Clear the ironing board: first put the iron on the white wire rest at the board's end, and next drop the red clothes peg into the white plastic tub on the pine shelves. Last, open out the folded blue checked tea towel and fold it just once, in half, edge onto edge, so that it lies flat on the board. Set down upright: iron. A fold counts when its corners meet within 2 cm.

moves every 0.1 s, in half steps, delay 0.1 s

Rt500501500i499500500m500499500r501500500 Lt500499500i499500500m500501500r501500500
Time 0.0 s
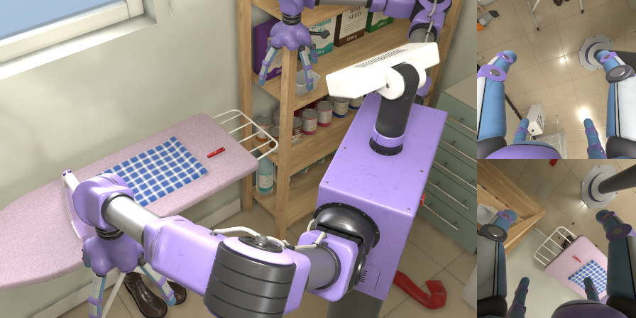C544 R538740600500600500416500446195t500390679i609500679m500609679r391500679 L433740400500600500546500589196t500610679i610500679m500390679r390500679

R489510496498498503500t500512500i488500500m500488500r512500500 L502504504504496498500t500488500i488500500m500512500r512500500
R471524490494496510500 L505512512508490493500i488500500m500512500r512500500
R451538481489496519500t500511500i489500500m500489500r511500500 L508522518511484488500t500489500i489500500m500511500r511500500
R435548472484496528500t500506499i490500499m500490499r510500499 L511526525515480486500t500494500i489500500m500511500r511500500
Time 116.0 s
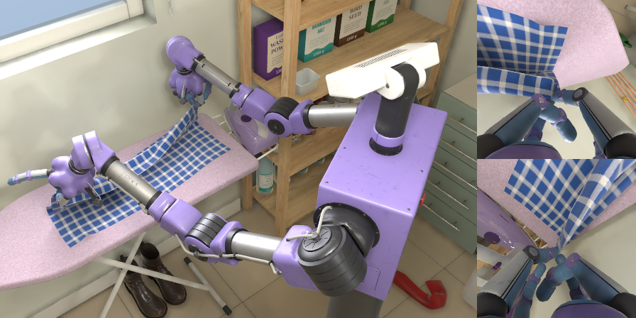C544 R455781614507597523436486576000t500492677i474500613m499511678r453500679 L359778501444581517501522402000t500502673i475500614m501484681r361500661

R490458517509498505500 L449460540520510521500
R489458519508498507500 L451466541520510521500
R486462520509498508500 L448478546521510524500
R485468519510498506500 L448492551521508524500
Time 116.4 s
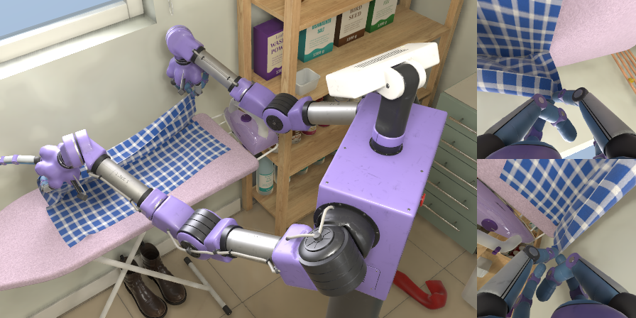C544 R452771618502596529436479574000t500492677i474500613m499511678r453500679 L348768510435569532490534406000t500502673i475500614m501484681r361500661

R484476516508498507500 L453502549520508521500
R487480515506500506500 L461506544518508520500
R492484514507500504500 L470508536513506517500
R492488509505498503500 L477508528511504513500
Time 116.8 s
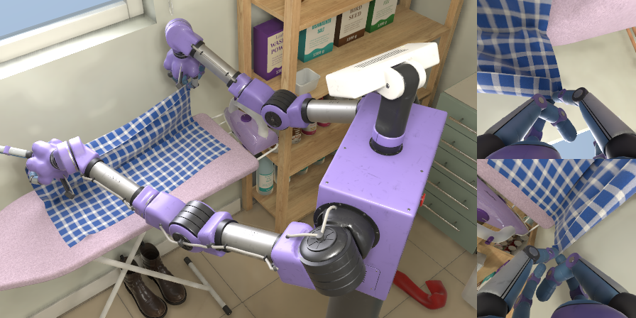C544 R449766622497594535436472572000t500492677i474500613m499511678r453500679 L337767521428554545479544413000t500502673i475500614m501484681r361500661

R495494504 L487504515
hold
hold
hold
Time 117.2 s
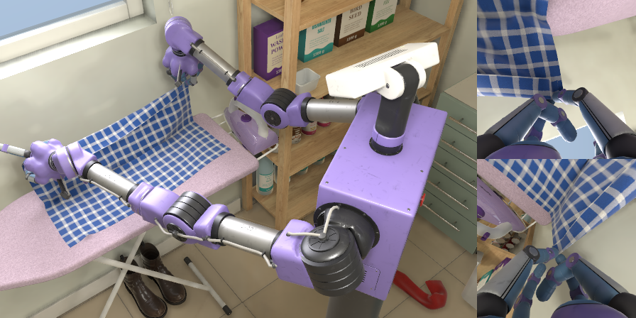C544 R448764624496593537436469570000t500492677i474500613m499511678r453500679 L334767524426547548475547415000t500502673i475500614m501484681r361500661

hold
hold
hold
hold
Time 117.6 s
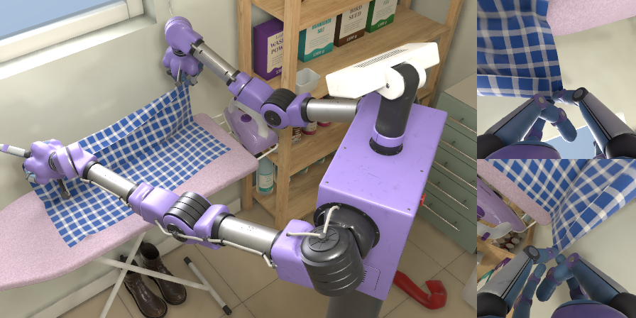C544 R448764624496593537436469570000t500492677i474500613m499511678r453500679 L334767524426547548475547415000t500502673i475500614m501484681r361500661

hold
hold
hold
hold
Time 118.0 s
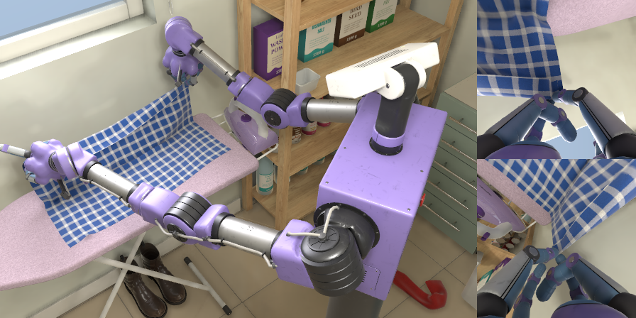C544 R448764624496593537436469570000t500492677i474500613m499511678r453500679 L334768525426547548475547415000t500502673i475500614m501484681r361500661

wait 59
R511514488495502497500 L512512491496498495500
R524532475492502493500 L523526481492496491500
R532544468489502491500 L529538473489494487500
R535548463487504490500 L531540470487494486500
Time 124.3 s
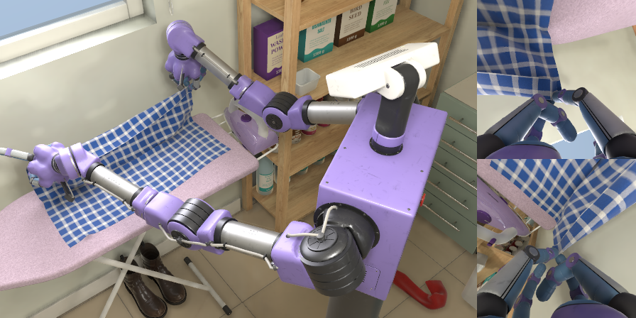C544 R451769620499594533436474572000t500492677i474500613m499511678r453500679 L337771522428552545478545413000t500502673i475500614m501484681r361500661

R536550461487504490500 L534542469484494484500
R537552459487502490500 L533542466482492483500
R536552461487502490500 L534544462482490483500
R536550461488502493500 L534544462482490483500
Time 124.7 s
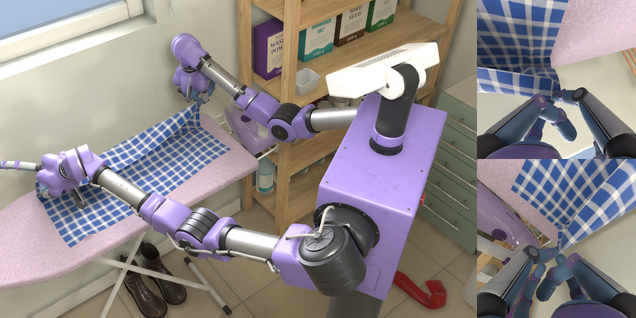C544 R460779611506597525436484575000t500492677i474500613m499511678r453500679 L345781514433565534488536408000t500502673i475500614m501484681r361500661

R534546462490502494500 L533540463482490483500
R531542467490502494500 L528534468483492486500
R522536474491502495500 L522530474485492487500
R518526480493502496500 L516522479487494490500
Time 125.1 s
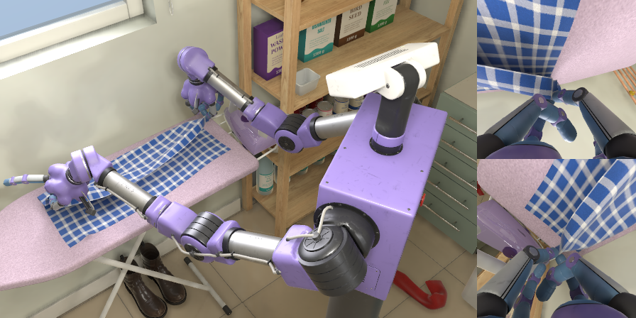C544 R467789603510598518436492577000t500492677i474500613m499511678r453500679 L351790506439576522497526403000t500502673i475500614m501484681r361500661

R509516489 L510510490
R502504497
hold
R500500500
